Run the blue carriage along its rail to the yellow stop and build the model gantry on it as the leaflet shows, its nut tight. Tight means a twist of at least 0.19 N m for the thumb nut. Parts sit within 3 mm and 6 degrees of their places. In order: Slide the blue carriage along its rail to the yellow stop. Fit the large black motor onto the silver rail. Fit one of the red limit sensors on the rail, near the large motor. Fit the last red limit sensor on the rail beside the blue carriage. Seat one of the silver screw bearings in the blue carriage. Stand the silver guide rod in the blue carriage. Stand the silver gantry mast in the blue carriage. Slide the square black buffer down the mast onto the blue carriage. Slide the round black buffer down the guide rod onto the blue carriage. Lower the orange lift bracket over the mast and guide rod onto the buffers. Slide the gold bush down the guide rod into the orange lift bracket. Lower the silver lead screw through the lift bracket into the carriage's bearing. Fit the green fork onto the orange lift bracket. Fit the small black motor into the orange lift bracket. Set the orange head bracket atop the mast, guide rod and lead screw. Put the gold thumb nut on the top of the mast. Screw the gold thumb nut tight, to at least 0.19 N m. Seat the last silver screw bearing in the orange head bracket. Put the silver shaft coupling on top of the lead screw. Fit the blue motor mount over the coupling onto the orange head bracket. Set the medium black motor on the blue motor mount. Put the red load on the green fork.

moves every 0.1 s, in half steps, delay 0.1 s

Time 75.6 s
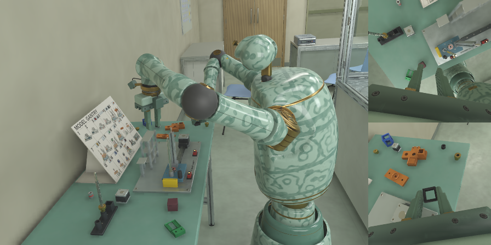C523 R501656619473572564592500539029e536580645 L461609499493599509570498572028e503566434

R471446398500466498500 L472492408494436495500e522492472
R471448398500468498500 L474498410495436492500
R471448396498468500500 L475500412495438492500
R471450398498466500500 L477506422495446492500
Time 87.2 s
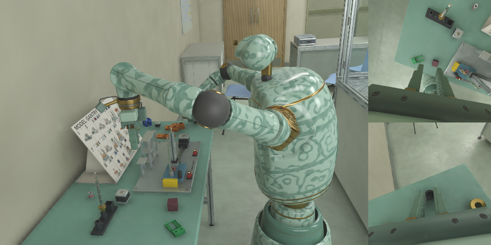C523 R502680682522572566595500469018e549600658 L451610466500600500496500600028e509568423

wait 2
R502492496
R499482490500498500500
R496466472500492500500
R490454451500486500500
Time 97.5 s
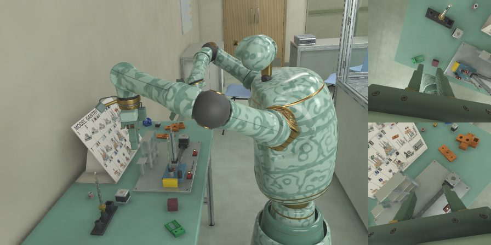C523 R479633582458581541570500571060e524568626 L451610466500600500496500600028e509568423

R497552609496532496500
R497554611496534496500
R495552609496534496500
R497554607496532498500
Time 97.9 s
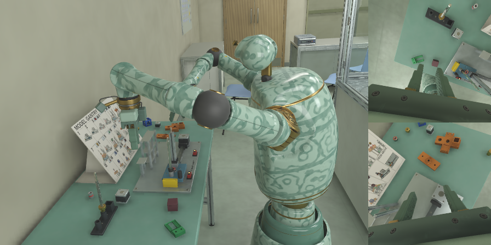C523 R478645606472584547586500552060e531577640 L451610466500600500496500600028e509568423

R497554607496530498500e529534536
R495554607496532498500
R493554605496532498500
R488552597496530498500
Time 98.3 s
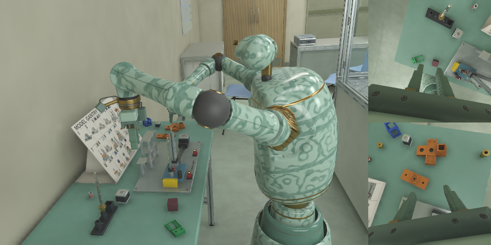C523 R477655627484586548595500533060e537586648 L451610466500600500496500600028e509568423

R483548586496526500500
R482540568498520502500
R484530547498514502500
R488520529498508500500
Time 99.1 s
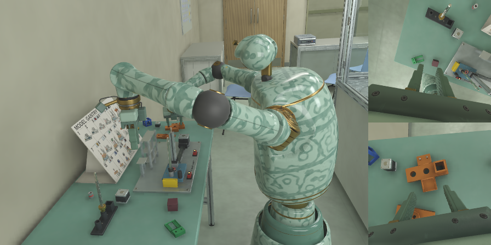C523 R471671653498588547600500506060e536596650 L451610466500600500496500600028e509568423

R500506502
R499514508
R497528514
R497538518
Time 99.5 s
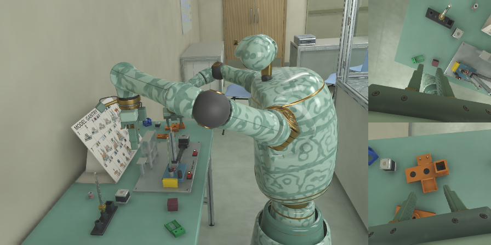C523 R471672653498588547600500506060e536597650 L451610466500600500496500600028e509568423

R500536520
R499528516
R501518510
R502510506
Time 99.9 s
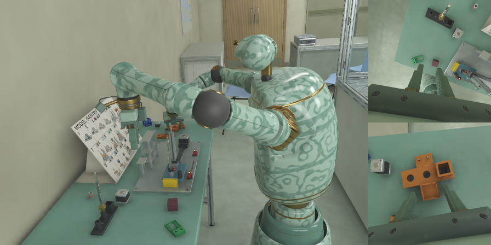C523 R470680657498588547600500506060e535601650 L451610466500600500496500600028e509568423

hold
hold
R500498498500500500469
hold
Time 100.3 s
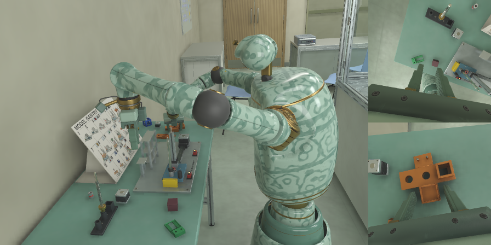C523 R470681658497588547600500506060e536602650 L451610466500600500496500600028e509568423

hold
hold
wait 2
R502492498
R501482492500498500500
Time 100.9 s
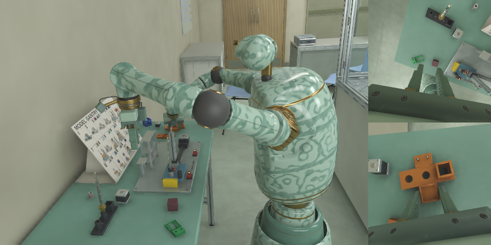C523 R470681658497588547600500506039e535602650 L451610466500600500496500600028e509568423

R502462476500492500500
R504448453500488500500
R506438427500480500500
R507436411500474500500e500458494
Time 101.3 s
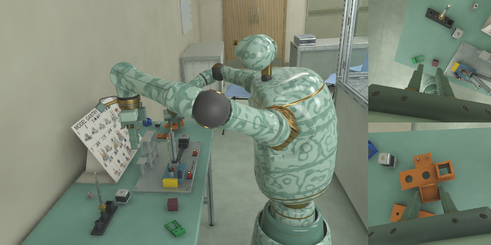C523 R471673650494589546599500513039e537598651 L451610466500600500496500600028e509568423

R506438401500472500500e491458487
R508442397500472500500e487462483
R508442397502472500500e482460477
R508442397502470500500e480460474
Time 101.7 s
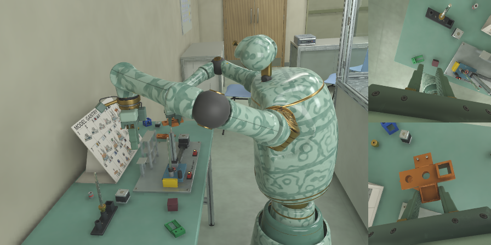C523 R472660629484588544594500534039e536590649 L451610466500600500496500600028e509568423

R508442397500470500500e477462470
R507444395500472500500e475464466
R507446393500472500500e473462460
R507446393500470500500e472460454
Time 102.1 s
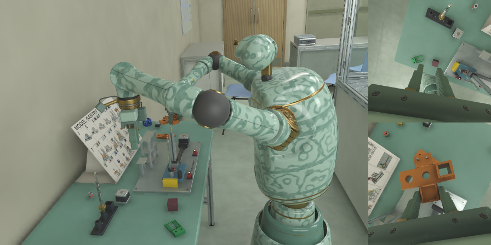C523 R474648606475588540584500554039e531581642 L451610466500600500496500600028e509568423

R507444393500470500500
R507444395500470500500
R509446395500470500500
R509446393500470502500
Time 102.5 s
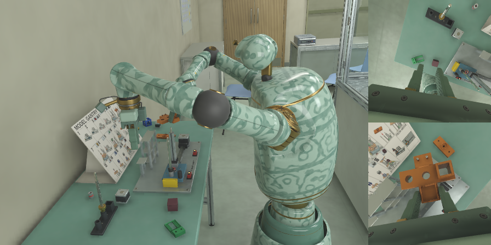C523 R476637583467588533570499571039e525573631 L451610466500600500496500600028e509568423

R509446393500470502500
R509446391498470500500
R511448391498468500500
R509450391500468502500
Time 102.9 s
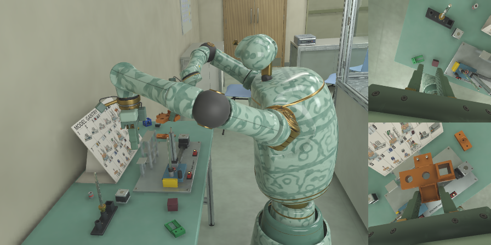C523 R478627563461589526555499584039e520566618 L451610466500600500496500600028e509568423

R511458387500468502500
R511470385500468500500
R509480391498470502500
R510488401498472502500
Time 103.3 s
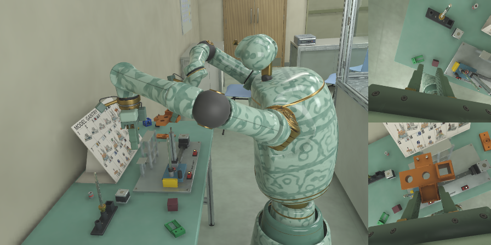C523 R480618536456589515530499595039e517562601 L451610465500600500496500600028e509568423

R509496419498476502500
R507502439498484500500
R505504463500490500500
R503506482500494502500
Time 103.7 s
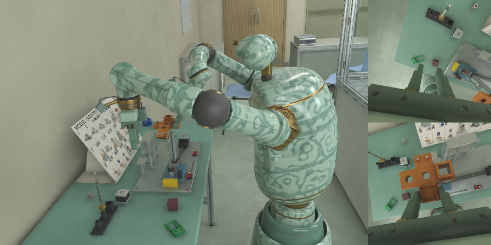C523 R482618520455589507516500599039e515562589 L451610466500600500496500600028e509568423

R501506492
R502506498
R502504500
R502502500
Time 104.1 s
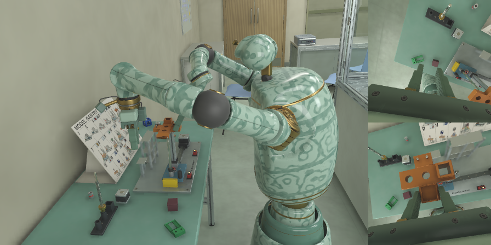C523 R482620518454589507514500599039e514563587 L451610466500600500496500600028e509568423

hold
hold
hold
R503500514
R504502528500500502500
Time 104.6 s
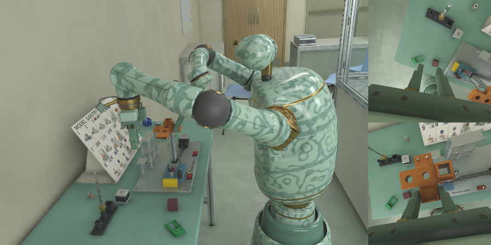C523 R482621518454589507514500599039e514564587 L451610466500600500496500600028e509568423

R505502536
R505502538
R505504532
R504506522
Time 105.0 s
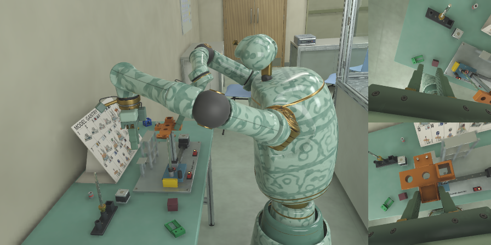C523 R482621525453588506514500599039e514564594 L451610466500600500496500600028e509568423

R503512510
R502520504
R502522502
R502520500
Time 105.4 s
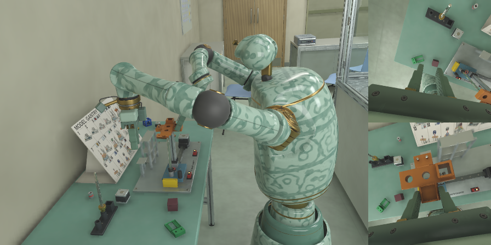C523 R483625528454588507514500599039e514565597 L451610466500600500496500600028e509568423

R502518500500500502500
R502518500
R502516500
R502514500
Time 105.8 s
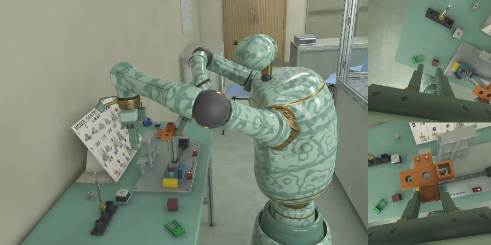C523 R483630529453588507514500599039e512568597 L451610466500600500496500600028e509568423

R502512500
R502512500
hold
hold
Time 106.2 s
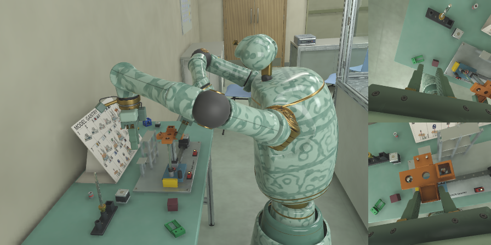C523 R483633528453588506514500599039e511570596 L451610466500600500496500600028e509568423

hold
R500510500
R500526500
R500542500
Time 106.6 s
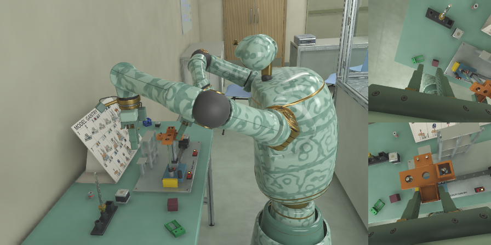C523 R483635528453588506514500599039e511570596 L451610466500600500496500600028e509568423

R500552500
R500558500
R500558500
R500558500
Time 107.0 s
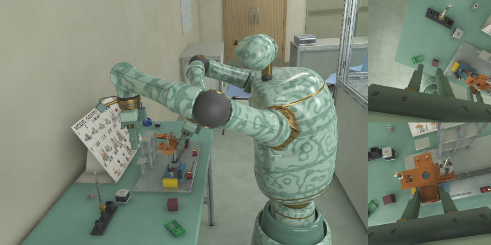C523 R483646528453588507514500599039e508577595 L451610466500600500496500600028e509568423

R500558500
R500554500
R500546502
R500530502
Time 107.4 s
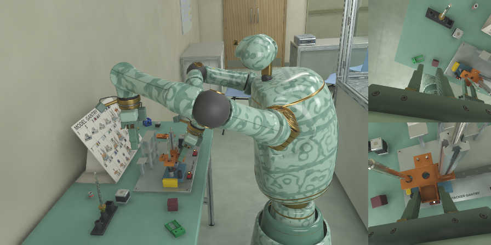C523 R483659528453588506514500599039e505585593 L451610466500600500496500600028e509568423

R498514500
R498504500
R498504500
hold
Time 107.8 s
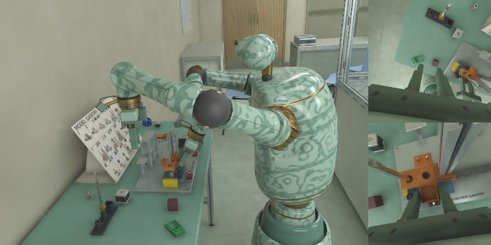C523 R483663528453588506514500599039e505587592 L451610466500600500496500600028e509568423

hold
R498504500502500498510
R498504500502500498507
hold
hold
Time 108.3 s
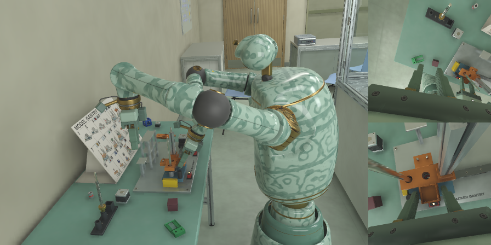C523 R483664528453588507514499599046e504588592 L451610466500600500496500600028e509568423

R504496500
R506490500
R510482499
R518468501
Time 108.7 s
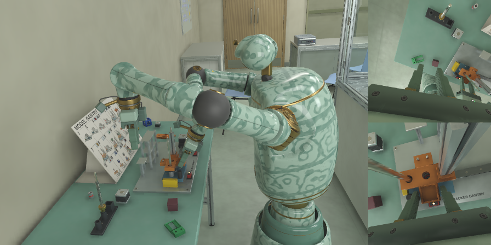C523 R483663528453588507514499599046e505587592 L451610466500600500496500600028e509568423

R525458506500504500500
R526460526500514502500
R524468552500524502500
R521478583500536502500
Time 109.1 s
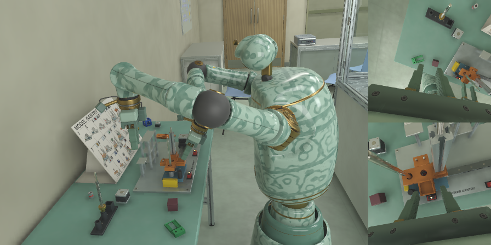C523 R488655531453588509518500598046e506581594 L451610465500600500496500600028e509568423

R521490607500546502500
R522498617502550502500
R522502619502552502500
R522504619502554502500
